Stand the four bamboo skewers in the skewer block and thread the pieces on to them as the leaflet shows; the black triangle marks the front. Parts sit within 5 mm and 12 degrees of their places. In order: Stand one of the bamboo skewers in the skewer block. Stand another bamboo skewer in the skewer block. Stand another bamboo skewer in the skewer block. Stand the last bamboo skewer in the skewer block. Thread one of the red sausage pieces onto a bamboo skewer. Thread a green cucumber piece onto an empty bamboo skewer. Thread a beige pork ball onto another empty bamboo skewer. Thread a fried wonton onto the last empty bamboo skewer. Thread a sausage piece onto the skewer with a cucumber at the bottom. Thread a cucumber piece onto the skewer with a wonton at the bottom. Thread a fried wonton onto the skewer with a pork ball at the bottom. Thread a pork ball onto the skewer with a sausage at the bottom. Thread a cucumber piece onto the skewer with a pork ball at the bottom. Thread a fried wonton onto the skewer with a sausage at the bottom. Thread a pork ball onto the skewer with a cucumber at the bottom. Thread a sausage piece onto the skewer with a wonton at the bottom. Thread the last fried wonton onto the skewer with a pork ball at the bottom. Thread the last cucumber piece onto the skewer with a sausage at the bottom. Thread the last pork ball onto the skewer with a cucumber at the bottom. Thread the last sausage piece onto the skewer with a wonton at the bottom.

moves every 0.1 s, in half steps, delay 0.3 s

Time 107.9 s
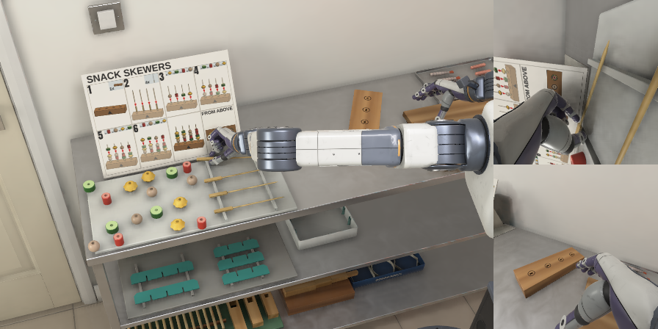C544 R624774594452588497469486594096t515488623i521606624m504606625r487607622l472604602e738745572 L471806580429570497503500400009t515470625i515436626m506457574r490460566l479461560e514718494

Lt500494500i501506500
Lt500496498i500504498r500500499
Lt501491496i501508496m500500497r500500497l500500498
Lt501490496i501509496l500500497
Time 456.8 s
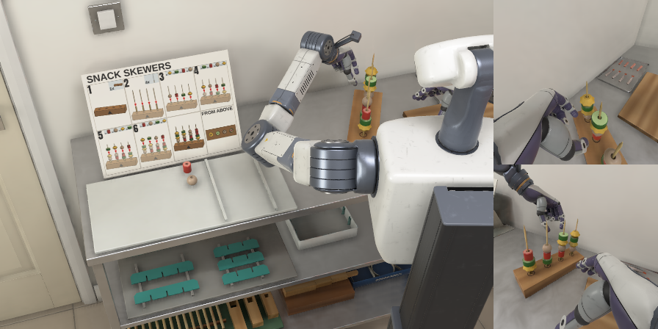C544 R624774594452588498470486594096t515488623i521606624m504606625r487607622l472604602e723731525 L575768629549587490479500402024t515481624i516426625m506457574r490460566l479461559e506760544

hold
hold
hold
L494500497
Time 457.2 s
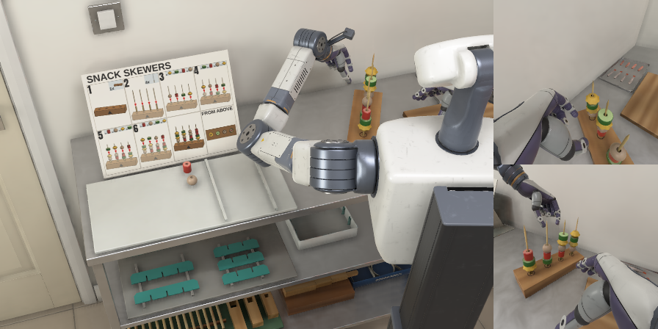C544 R624774594452588498470486594096t515488623i521606624m504606625r487607622l472604602e723731525 L572766628549587490479500402024t515481624i515426625m506457574r490460566l479461559e505759544

L487498496
L477498492500498500500
L469500489
L460498486500496500500
L453496482
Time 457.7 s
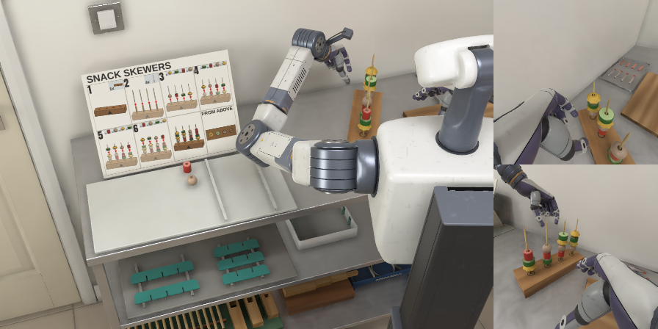C544 R624774594452588498470486594096t515488623i521606624m504606625r487607622l472604602e723731525 L571766628549587490479500402024t515481624i516426625m506457574r490460566l479461559e504759543

L446496478500496500500e456494471
L439496474500494500500
L433496471500494500500
L429496467500494500500
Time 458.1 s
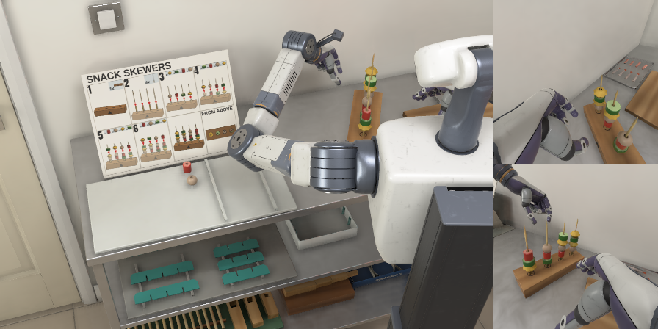C544 R624774594452588498470486594096t515488623i521606624m504606625r487607622l472604602e723731525 L562765625549587491481500402024t515481624i515426625m506457574r490460566l479461559e498760539

L429498458499494499500
L430498451499492499500
L431498447499492501500
L433498446499492501500
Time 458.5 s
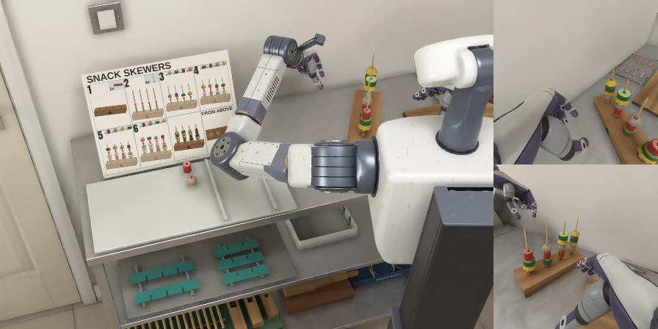C544 R624774594452588498470486594096t515488623i521606624m504606625r487607622l472604602e723731525 L548764619549587494486501401024t515481624i515426625m506457574r490460566l479461559e488759530

L433500446500492500500
L434500447500490500500
L434500450499490499500
L434500450499490499500
